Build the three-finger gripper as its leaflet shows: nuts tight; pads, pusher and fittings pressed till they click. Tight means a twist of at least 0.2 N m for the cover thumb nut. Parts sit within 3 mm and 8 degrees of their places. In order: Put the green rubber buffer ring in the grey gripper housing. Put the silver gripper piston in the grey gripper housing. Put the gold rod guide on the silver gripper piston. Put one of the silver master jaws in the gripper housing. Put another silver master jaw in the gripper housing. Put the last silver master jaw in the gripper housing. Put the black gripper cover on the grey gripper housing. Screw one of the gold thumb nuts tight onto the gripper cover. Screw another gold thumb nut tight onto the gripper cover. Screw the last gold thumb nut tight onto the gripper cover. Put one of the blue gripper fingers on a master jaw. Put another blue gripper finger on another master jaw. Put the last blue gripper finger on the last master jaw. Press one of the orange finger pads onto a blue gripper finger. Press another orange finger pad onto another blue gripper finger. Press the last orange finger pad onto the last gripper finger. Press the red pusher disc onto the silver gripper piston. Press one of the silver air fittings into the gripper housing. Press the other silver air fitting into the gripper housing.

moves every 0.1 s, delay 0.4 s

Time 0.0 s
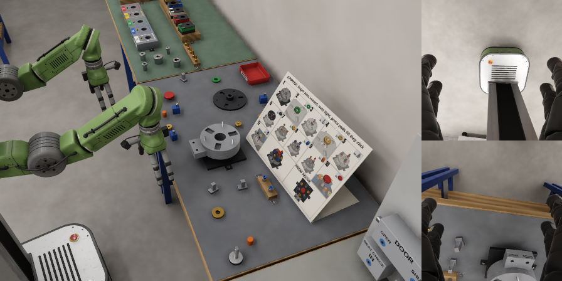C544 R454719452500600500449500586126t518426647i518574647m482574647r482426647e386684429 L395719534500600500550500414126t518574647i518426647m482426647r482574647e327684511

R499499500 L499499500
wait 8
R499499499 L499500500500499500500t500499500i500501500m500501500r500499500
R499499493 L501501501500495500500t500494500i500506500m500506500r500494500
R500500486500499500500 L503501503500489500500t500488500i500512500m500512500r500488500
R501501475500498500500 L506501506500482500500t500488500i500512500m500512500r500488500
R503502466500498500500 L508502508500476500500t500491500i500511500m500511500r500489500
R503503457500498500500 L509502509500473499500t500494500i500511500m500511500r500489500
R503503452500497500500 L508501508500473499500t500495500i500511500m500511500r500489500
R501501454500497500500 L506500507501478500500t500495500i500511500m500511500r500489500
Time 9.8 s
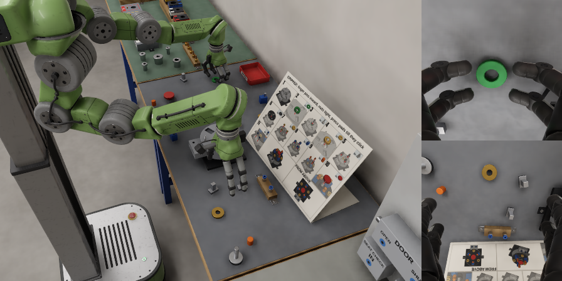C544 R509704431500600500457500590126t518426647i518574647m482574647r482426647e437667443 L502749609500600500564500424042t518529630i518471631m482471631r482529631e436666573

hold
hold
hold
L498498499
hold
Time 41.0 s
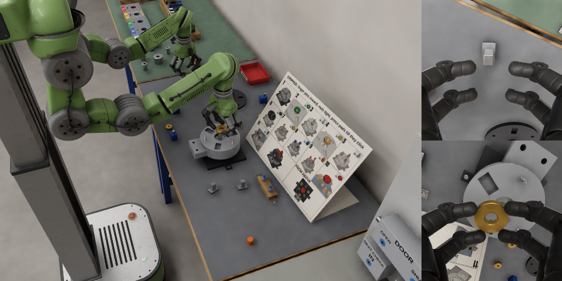C544 R507718492500600500423500564027t519478631i518521631m482515630r482485630e439676460 L469738606500600500576500565034t519525631i518475631m482475631r482525631e407687562

hold
hold
R499500499
hold
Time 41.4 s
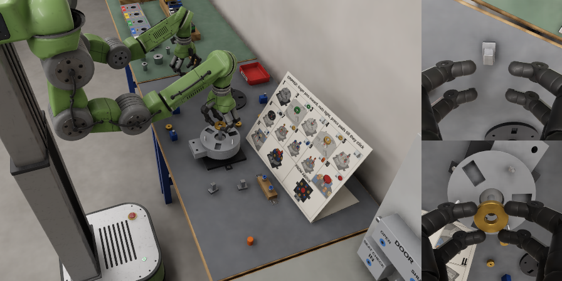C544 R506719497500600501423500564027t519478631i518521631m482515630r482485630e439677462 L469738606500600500576500565034t519525631i518475631m482475631r482525631e407687562

R500501499499500501500
R501503499499500502500
R500505500499500502500
R500506500i500492496m500498500
R499506499
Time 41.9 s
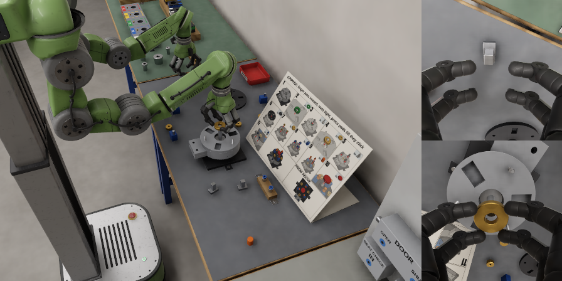C544 R506719497500600501423499564027t519478631i518521631m482515630r482485630e439677462 L469738606500600500576500565034t519525631i518475631m482475631r482525631e407687562

R498506498
R498504499
hold
hold
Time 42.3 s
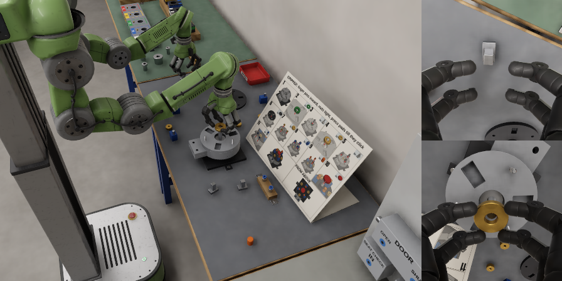C544 R506721497498600499423499564027t519478631i518521631m482514630r482485630e441677463 L469738606500600500576500565034t519525631i518475631m482475631r482525631e407687562

hold
hold
hold
R499499498
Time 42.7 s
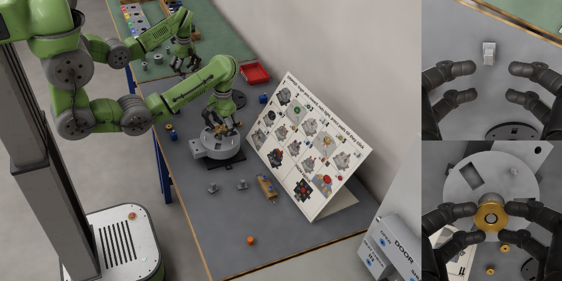C544 R506723497498600499423499564027t519478631i518521631m482514630r482485630e440678463 L469738606500600500576500565034t519525631i518475631m482475631r482525631e406687562

hold
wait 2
R499503499
R498507498
R498511498
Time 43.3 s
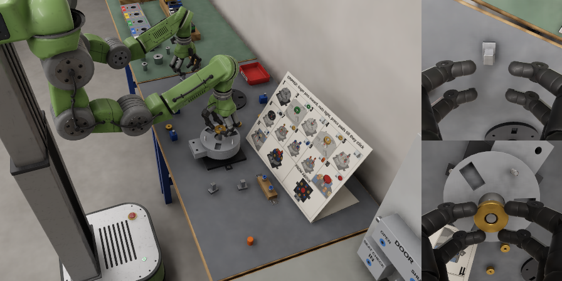C544 R506723497498600500423499564027t519478631i518521631m482514630r482485630e440678463 L469738606500600499576500565034t519525631i518475631m482475631r482525631e407687562

R499513498
R499513499
R499512499
R499510499
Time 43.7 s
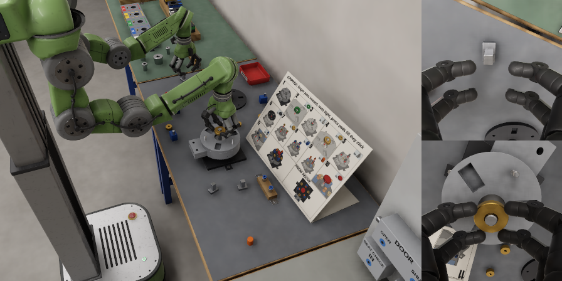C544 R506726497498600499423499563027t519478631i518521631m482514630r482485630e440679463 L469738606500600499576500565034t519525631i518475631m482475631r482525631e407687562

R499508498
R499505498
hold
hold
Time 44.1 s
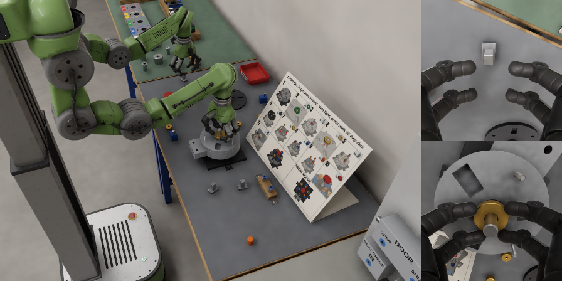C544 R506731497498600499423499564027t519478631i518521631m482514630r482485630e439682462 L469738606500600499576500565034t519525631i518475631m482475631r482525631e407687562

hold
Rt500502499i500496498m500499499r500502499
Rt500499500i500499500m500499500r500500501
Ri500501500m500501500r500499500
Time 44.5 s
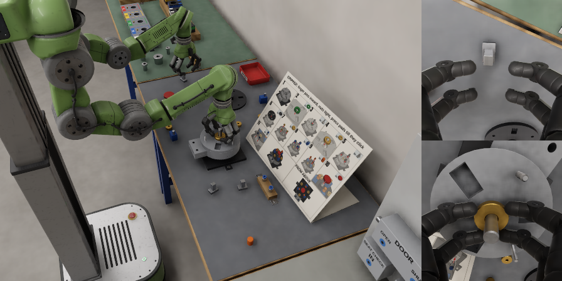C544 R506732497498600499423499564027t519478630i518521631m482515631r482485630e439683462 L469738606500600499576500565034t519525631i518475631m482475631r482525631e406687562

Rt500498500i500502500m500502500r500498500
Rt500497500i500503500m500503500r500497500
Rt500496500i500504500m500504500r500496500
Rt500498500m500509500r500492500
Ri500501500m500510500r500492500
Rt500501500i500499500m500509500r500494500
